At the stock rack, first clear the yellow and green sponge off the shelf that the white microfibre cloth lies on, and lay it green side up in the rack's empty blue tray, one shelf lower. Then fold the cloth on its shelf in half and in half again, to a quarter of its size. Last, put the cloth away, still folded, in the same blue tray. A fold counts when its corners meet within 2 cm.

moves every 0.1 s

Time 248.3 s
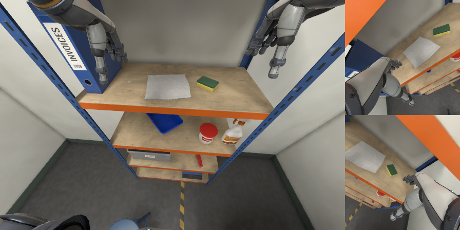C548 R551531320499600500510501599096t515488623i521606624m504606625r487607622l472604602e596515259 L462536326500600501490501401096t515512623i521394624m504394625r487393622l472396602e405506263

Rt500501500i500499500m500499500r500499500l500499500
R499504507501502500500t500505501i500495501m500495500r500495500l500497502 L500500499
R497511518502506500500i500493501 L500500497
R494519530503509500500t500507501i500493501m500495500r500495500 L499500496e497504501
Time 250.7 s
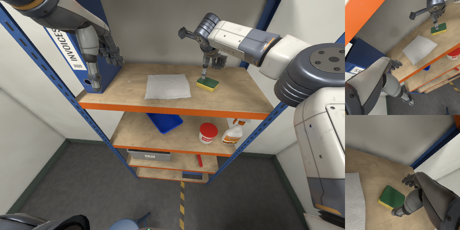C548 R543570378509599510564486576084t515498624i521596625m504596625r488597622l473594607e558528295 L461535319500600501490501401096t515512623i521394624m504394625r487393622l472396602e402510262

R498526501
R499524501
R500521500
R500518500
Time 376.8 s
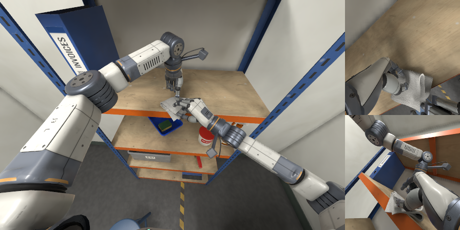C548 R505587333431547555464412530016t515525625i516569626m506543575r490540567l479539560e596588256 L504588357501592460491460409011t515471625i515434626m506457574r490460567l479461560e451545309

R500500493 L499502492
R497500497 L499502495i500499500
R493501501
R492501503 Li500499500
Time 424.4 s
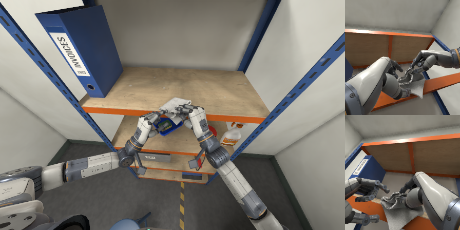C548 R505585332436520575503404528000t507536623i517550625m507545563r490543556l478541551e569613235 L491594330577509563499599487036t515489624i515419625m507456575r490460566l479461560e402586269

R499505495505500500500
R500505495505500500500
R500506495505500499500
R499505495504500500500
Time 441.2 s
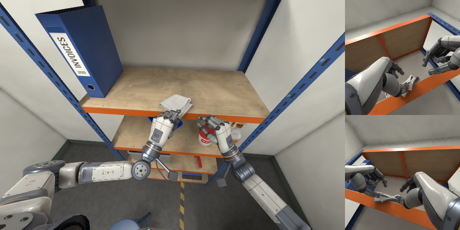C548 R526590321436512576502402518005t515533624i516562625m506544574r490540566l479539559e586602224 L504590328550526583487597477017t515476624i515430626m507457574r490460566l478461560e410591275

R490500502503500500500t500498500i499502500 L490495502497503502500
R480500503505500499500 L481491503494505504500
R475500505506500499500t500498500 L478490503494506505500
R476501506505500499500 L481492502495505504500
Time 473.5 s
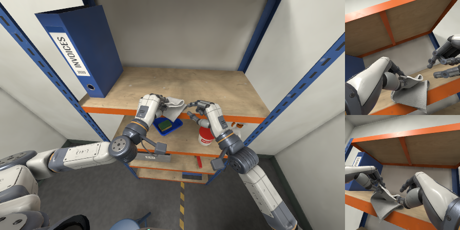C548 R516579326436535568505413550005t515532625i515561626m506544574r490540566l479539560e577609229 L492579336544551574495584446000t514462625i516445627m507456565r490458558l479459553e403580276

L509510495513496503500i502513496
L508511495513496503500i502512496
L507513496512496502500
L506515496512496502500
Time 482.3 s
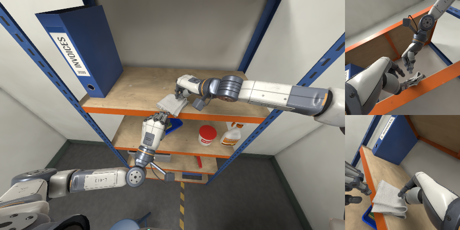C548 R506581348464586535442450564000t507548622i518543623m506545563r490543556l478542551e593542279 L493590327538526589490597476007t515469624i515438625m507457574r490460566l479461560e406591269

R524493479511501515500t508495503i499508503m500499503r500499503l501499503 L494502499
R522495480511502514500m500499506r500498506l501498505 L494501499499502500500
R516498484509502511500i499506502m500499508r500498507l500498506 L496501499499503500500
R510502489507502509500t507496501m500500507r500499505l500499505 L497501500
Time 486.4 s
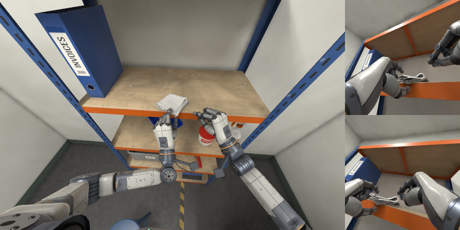C548 R523585326437518575503403526000t510545622i521549625m506544568r490541561l479540555e584605227 L499594334524503597536593488028t515483624i515424625m507457574r490460566l479461560e431607271

L502500507
L501500505
hold
Rt502501500 L500500500
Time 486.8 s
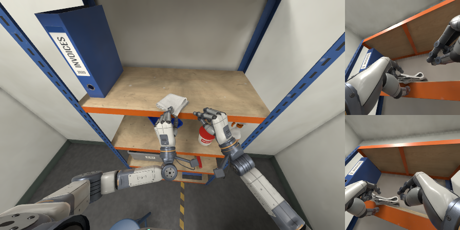C548 R523585326437518575503403526000t510545622i521549625m506544568r490541561l479540555e584605227 L500594336524503597536593488028t515483624i515424625m507457574r490460566l479461560e432607272

hold
Lt500494500i500505500
L501500500
L501500501t500495500i500505500
Lt500496500i500505500
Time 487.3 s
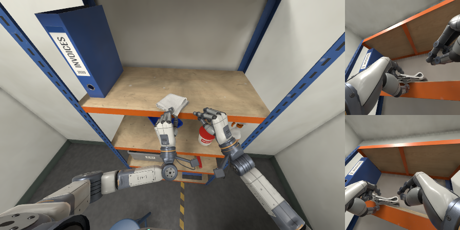C548 R523585326437518575503403526000t510545622i521549625m506544568r490541561l479540555e584605227 L500594336524503597536593488019t515477624i515429625m507457574r490460566l479461560e432607272

Lt500496500i500505500
Li500505500
Lt500496500i500505500
Lt500496500i500505500
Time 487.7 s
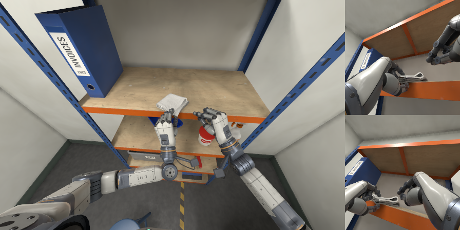C548 R523585326437518575503403526000t510545622i521549625m506544568r490541561l479540555e584605227 L500594336524503597536593488012t515473624i515435626m507457574r490460566l479461560e432607272

Lt500496500i500506500
Ri499499500 Lt500496500i501506500
Lt500496500i501506500
Lt500496500i501507500
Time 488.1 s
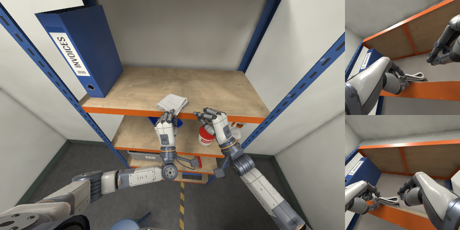C548 R523585326437518575503403526000t510545622i520548625m506544568r490541561l479540555e584605227 L500594336524503597536593488005t516469625i516441626m507457574r490460566l479461560e432607272

Rt502500500i500501500m500500501 Lt499495500i500507500
Rt502499500m500500502r500500501l500499501 Lt499495500i500508499
Rm500500502r500500502 Lt499493500i501509498
Rm500500502 Lt500492499i501506498
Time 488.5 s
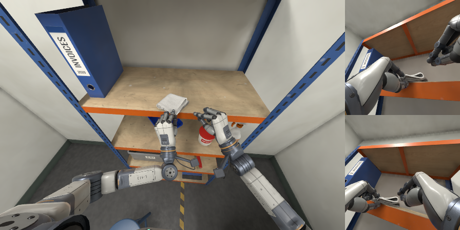C548 R523585326437518575503403526000t509543622i520547624m506544570r490541562l478539556e584605227 L500594336524503597536593488002t515467626i516444627m507457574r490460566l479461560e432607272

Rt503502500i501502501m500500501 Lt500493498i501509498
Rm500500499r500500499 Lt501487496i503515495m500500498r500499498l500500498
L500500500500500501500t501481494i503520493m500500497r500500497l500500497
L500500499501501506500t501481494i503521492m500500497r500500497l501500497
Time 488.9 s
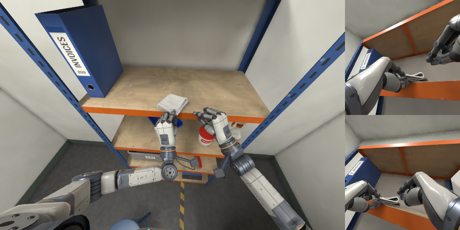C548 R523585326437518575503403526000t510545622i521549625m506544569r490541562l478539556e584605227 L500594336524504597535593488000t518466626i522446627m507457571r490460564l479461558e432607272

Rm500500499l500501499 L500499499502501512500m500500497r500500497l501500497
Rr500500499 L500498498503501516500m500500497r500500497
L500497497503501518500m500500497r500500497l500500498
L500497497503501518500m500500497r500500497l500500498
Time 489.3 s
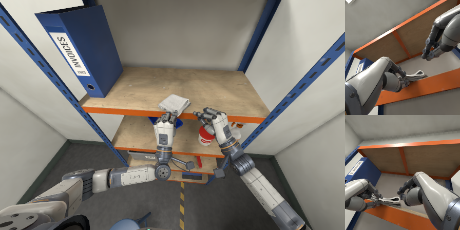C548 R523585326437518575503403526000t510545622i521549625m506544569r490541561l478540555e584605227 L500593335524506597511599492000t519467626i524447626m507457568r490460560l479461555e427604273

Ri500499500 L500497498502501516500m500500497l500499498
Ri499499500 L500498499501501511500m500500497r500499497l500499498
L500499499501500504500m500500497l500499498
Lm500499498
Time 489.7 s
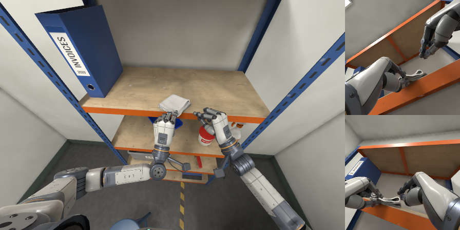C548 R523585326437518575503403526000t510544622i521548625m506544569r490541561l478540555e584605227 L500592334524507597499600494000t519467626i524447626m507457564r491459557l479460552e422602273

Rt502500500i500501500l501500500 Lr499499499l500499499
Rt502500500m500500501r500500501l501500501 Lm500499499
Rt502500500m500500502l501499501 Lm500499499r499499499l500499499
Lr500498499
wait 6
Ri501503501
Rt502501499
hold
Ri500502501m500500499
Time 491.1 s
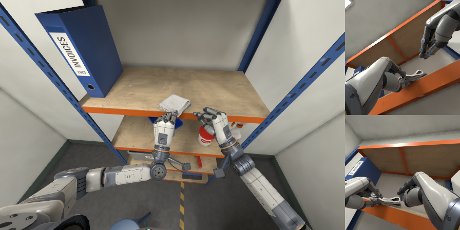C548 R523585326437518575503403526000t510544621i521548625m506544570r491541562l479539556e584605227 L500593334524507597499600494001t519467626i524447626m507455562r490457556l478458551e423602273

Rt501501500i500501501
Rm500500498r499500499l500501499 L500501499
L500501497
L500501496
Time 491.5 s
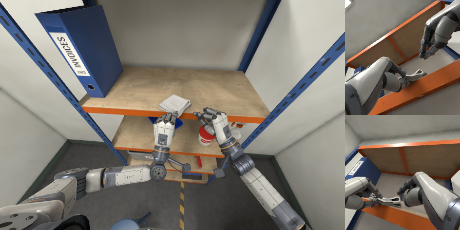C548 R523585326437518575503403526000t510544622i521548625m506544568r490541561l479540555e584605227 L500593334524507597499600494001t519467626i524447626m507455562r490457556l478458551e423602273

Rt502501500 L499501496
L499501497
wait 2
L500500500
Lt497486495i495514494m500500502r500500501l500500501
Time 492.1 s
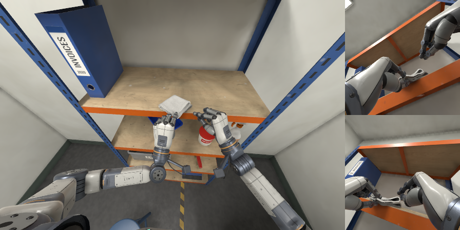C548 R523585326437518575503403526000t510544622i521548625m506544568r490541561l479540555e584605227 L500593333524507597499600494001t519467626i524447626m507455562r490457556l478458551e422602272

Lt497502498i494497499m500501506r500503503l501502503
Lt497517499i495480500m500503508r500502505l501502505
Lt500520499i497473499m500501508r500502508l501502507
Lt500519499i497475498m499500506
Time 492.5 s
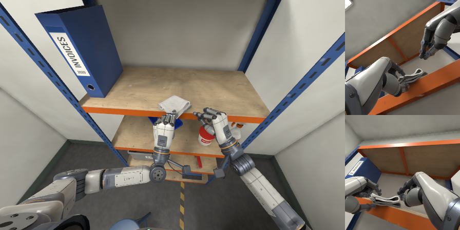C548 R523585326437518575503403526000t510544622i521548625m506544568r490541561l479540555e584605227 L500593333524507597499600494021t515480625i517430627m507457571r490460562l479461556e422602272

Lt500508500i498489499r500500504
Lt500502500i500498500r500500502l500500502
Li500502500l500500501
Lt500499500
Li500501500
Rt502502500
Ri499500500 L500501500
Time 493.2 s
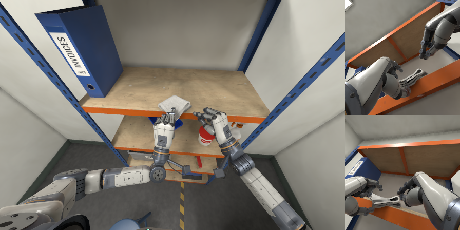C548 R523585326437518575503403526000t510544622i521548625m506544568r490541561l479540555e584605227 L500593333524506597499600494034t515487624i515420625m506457574r490460566l479461560e422602272

Rt502501500 L500502500
L500502500
Rt502501500i500499500 L500502500
L500502500
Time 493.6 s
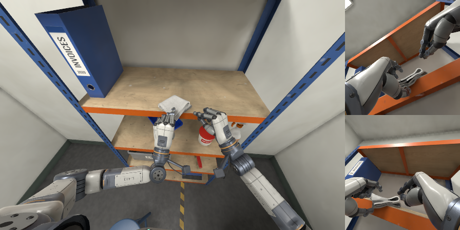C548 R523585326437518575503403526000t510544622i520549625m506544568r490541561l479540555e584605227 L499594333524506597499600494034t515487624i515420625m506457574r490460566l479461560e422602272

L500502500
L499502500
L499502500
L500502500
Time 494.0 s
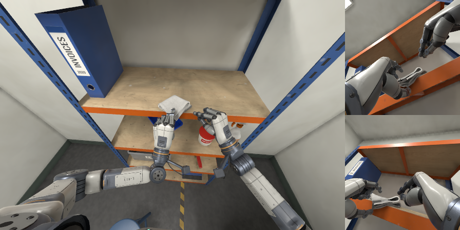C548 R523585326437518575503403526000t510545622i521549625m506544568r490541561l479540555e584605227 L499595333524507597499600494034t515487624i515420625m506457574r490460566l479461560e422602272

L500502500
L500502500
L499503500
hold
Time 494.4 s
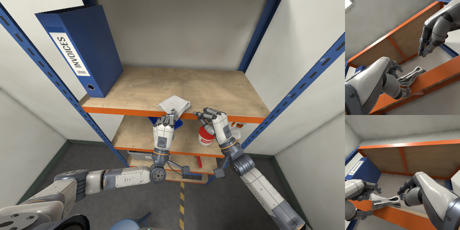C548 R523585326437518575503403526000t510545622i521549625m506544568r490541561l479540555e584605227 L499596333524506597499600494034t515487624i515420625m506457574r490460566l479461560e422603272

L500502500
hold
hold
L500502502500500497500t500498500i500502500
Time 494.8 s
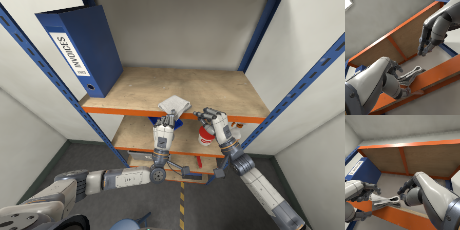C548 R523585326437518575503403526000t510545622i521549625m506544568r490541561l479540555e584605227 L499596333524506597499600494034t515487624i515420625m506457574r490460566l479461560e422603272

L499505504500500493500t500495500i500505500
L498504507499500490500i500505500
L498500508497499488500t500496500i500505500e509503504
L497497506496499486500t500496500i500504500
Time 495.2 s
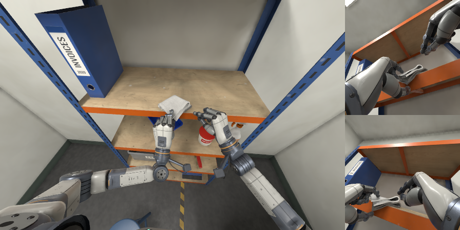C548 R523585326437518575503403526000t510545622i521549625m506544568r490541561l479540555e584605227 L498597335524505597510599493028t515483624i515424625m506457574r490460566l479461560e426604272

L497494503496499484500
L497492502497499484500t500496499i500505499
L497492501497499484500t500491498i501511498m501500497r500500497l500500498
L496493501496499485500t501487498i502514497l501500497
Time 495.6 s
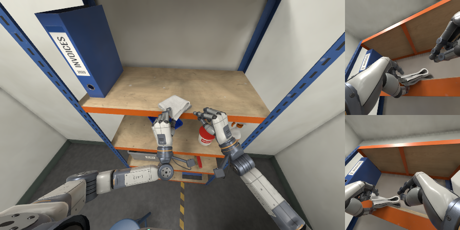C548 R523584326437518575503403526000t510545622i521549625m506544568r490541561l479540555e584605227 L497594336524505597535593487018t515477623i516431625m506457573r490460565l479461559e430606272

L497494500496499487500t501491499i501510498m500500497r500500497
Lt500497500i500503500m500500497r500500497l501499497
Ri501500500 L500499500500500498500i499499501m500500497r500500497
Lt499502501i499498501m500500497r500500497l500500498
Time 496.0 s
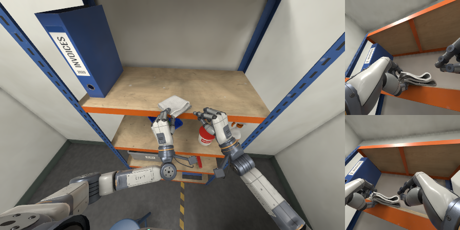C548 R523584326437518575503403526000t510545622i521549625m506544568r490541561l479540555e584605227 L496593336524505597546587484007t516469623i516439624m507457569r490460561l479460555e431607271

Lr500499498l500499498
Lt500502501m500499500r500498500l500499500
Ri499499500 Li500499501m500500501r500499501
Lt500499500i500500501m500500503r500500502l500501502
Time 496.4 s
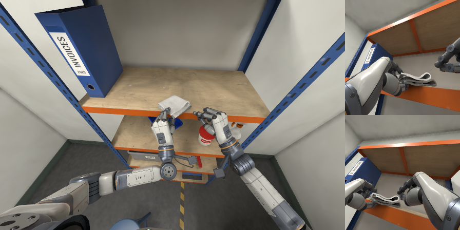C548 R523584326437518575503403526000t510545622i521550625m506544568r490541561l479540555e584605227 L496593336524505597546587484010t515472624i516437625m507456568r491459560l479460555e431607271

Lt500494499i500506499m500500502
L501501500t501488497i501512496m500499499r499499499l500500499
Lt501488497i502512496m500500497r499500497l500499498
L501501500t501490497m500500497r500500497
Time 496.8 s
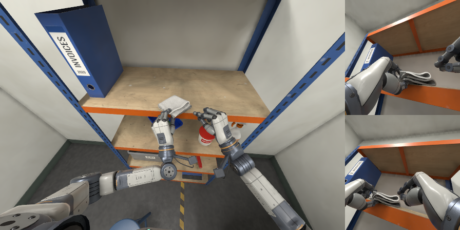C548 R523584326437518575503403526000t510545622i521549625m506544568r490541561l479540555e584605227 L497593336524505597546587484001t516465623i516443623m507456567r490459559l478460554e432607271

Rt502500500 L501502499m500500497r500499497l500499498
L501502499i501508498m500500497r500499498l500499498
L501502499r500499498l500499498
Li501509497m500499498r500499498
